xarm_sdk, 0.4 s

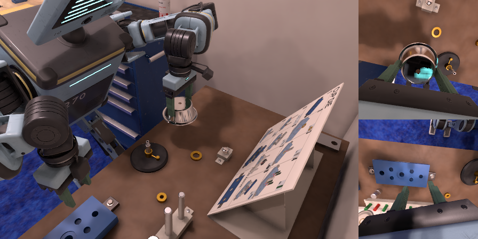R 462 -292 141, 0 0 -100, -29 96 0, 50. L 465 102 141, 0 0 -100, 0 -100 0, 85. Base. Camera 836 -423 638, -44 61 -66, 81 58 0
right.set_servo_cartesian([461.6, -291.9, 141.4, -179.9, -0.1, -163.1])
right.set_gripper_position(389)
left.set_servo_cartesian([465.2, 102.4, 141.1, -179.8, 0.0, 0.2])
left.set_gripper_position(658)
base.move(0.0, 0.0, 0.0)

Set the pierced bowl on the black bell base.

right.set_servo_cartesian([461.6, -291.9, 141.4, -180.0, -0.1, -163.1])
left.set_servo_cartesian([455.1, 46.3, 142.4, -180.2, -0.1, -0.3])
left.set_gripper_position(585)
